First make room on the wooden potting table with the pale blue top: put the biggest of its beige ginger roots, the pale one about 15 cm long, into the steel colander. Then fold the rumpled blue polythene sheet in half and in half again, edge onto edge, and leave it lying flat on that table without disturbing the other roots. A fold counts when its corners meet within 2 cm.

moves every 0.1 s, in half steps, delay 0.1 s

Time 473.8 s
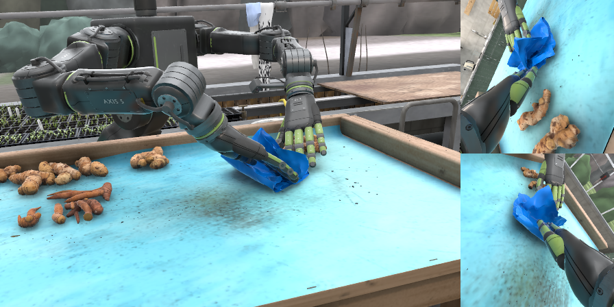C518 R502570416501600493585503553029t556604574i527642599m504654601r483643600l460623585e415522436 L536571462519598497526498596031t555396575i527355595m504347601r482355598l460377585e533515561

R490462493r500502497 Lm501506507
R486458491 Lm501506506
R485454491r500502497
R485450491500496500500 L500504506
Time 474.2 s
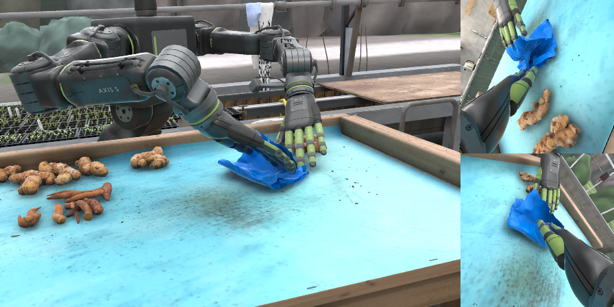C518 R500563414501600492585504553029t556604574i527641599m505654602r483643600l460623585e414520436 L536571462519598497526498596031t555396575i527355595m504347602r482355598l460377585e533515561

R485452491500492500500
R488460491500490500500r500502497
R492470494500488500500
R498480498e514488497
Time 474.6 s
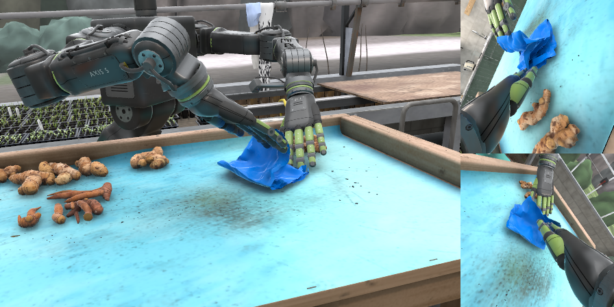C518 R497554411501600492582503557028t556604574i527641599m505654602r483642601l460623585e415517436 L536571462519598497526498596031t555396575i527355595m504347602r482355598l460377585e533515561

Rr499502497
R498496502500500502500
hold
Rr500503497
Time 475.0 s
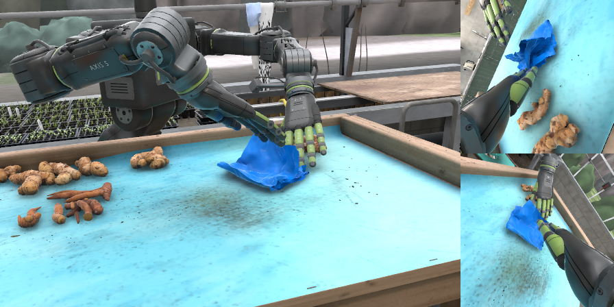C518 R497552410501600493580504560029t556604574i527641599m505654602r483641602l460623585e416515436 L536571462519598497526498596031t555396575i527355595m504347602r482355598l460377585e533515561

hold
R500498504
Rr500502497 L500496506504500500500
Rr500502497 L502486508
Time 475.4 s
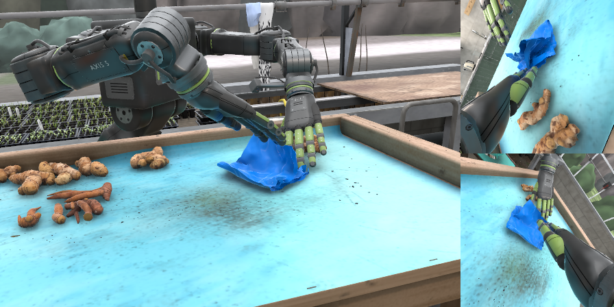C518 R497552410501600493580504560029t556604574i527641599m505654602r483644600l460623585e417515436 L536571462519598497526498596031t555396575i527355595m504347602r482355598l460377585e533515561

L505474510504498502500
Rr500502497 L509466513502496504500m501502503
L517462515496490506500m499497497e513478513
L525466518491484510500m499495495
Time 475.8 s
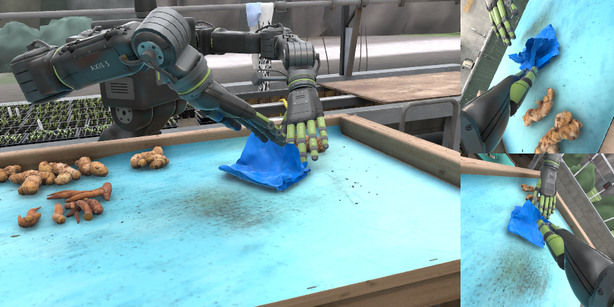C518 R497552410501600493580504560029t556604574i527641599m505654602r483643601l460623585e416515436 L537567463517598499525497597028t555396575i527355595m506352607r482355598l460377585e534513562

Rr500502497 L530482508487478511500
L526502494481474509500
L521512489484478507500
Rr499502497 L512510493488486505500
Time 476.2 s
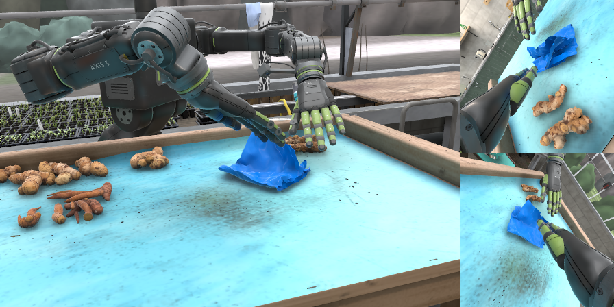C518 R497552410501600493580504560029t556604574i527641599m505654602r483641602l460623585e416516436 L543564464512599491510508599031t555396575i527355595m505347602r482355598l460377585e538512567

L508504496492492502500
hold
Rr500503497
hold
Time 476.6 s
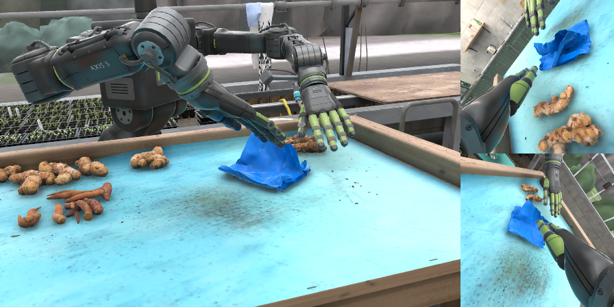C518 R497552410501600493580504560029t556604574i527641599m505654602r483641603l460623585e416516436 L545565462510598486502514599031t555396575i527355595m505347602r482355598l460377585e538514568

hold
Rr500502497
Rr500502497e502492500
L494496506502502500500
